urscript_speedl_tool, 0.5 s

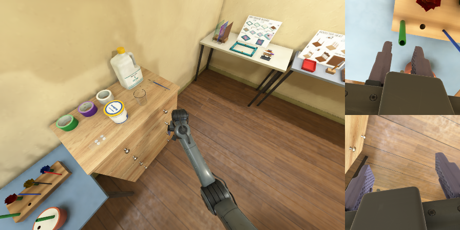R 34 690 313, 0 100 0, 100 0 -9, 94. L -811 663 -102, 0 100 0, 56 0 83, 32. Base. Camera 1595, 0 83 55, 100 0 0

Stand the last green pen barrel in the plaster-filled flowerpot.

speedl(in_tool([0.000, 0.000, 0.000, 0.00, 0.00, 0.00]), a=5) # right
rq_move(0) # right
speedl(in_tool([-0.003, -0.002, 0.082, 0.00, 0.00, 0.00]), a=5) # left
rq_move(168) # left
set_base([0.000, 0.000, 0.000])
